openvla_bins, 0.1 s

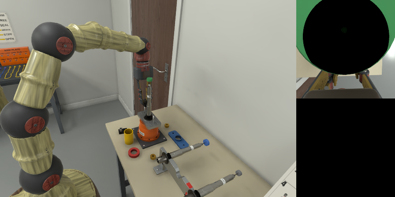R -16 5 917, 5 92 38, -90 21 -39, 29. Camera 1506, 2 -86 -51

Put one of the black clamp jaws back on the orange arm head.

127 133 131 128 128 128 32
